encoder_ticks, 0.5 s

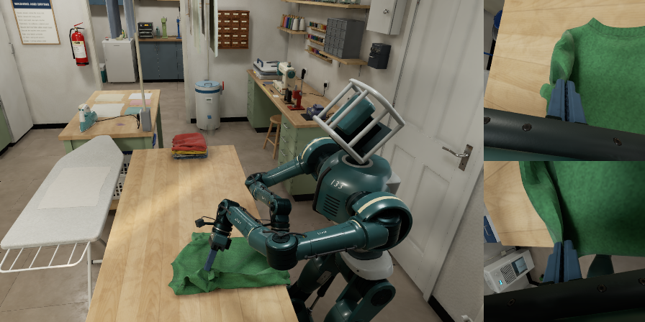R joints 56 20 -78 125 50 -78 99, 304 78 927, 13 50 -86, 1 -86 -50, 3. L joints 85 8 -97 80 53 -101 67, 551 67 949, 42 45 -79, 1 -87 -49, 2. Torso joints 417. Base. Camera 604 912 1790, -17 -87 -46, -98 18 2
2681,2272,1156,3473,2620,1160,3173,3,3011,2136,942,2960,2656,903,2805,2,417,0,0,2048

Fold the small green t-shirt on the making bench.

2612,2377,1165,3510,2586,1290,3120,5,2986,2006,891,2817,2635,886,2789,0,420,0,0,2048
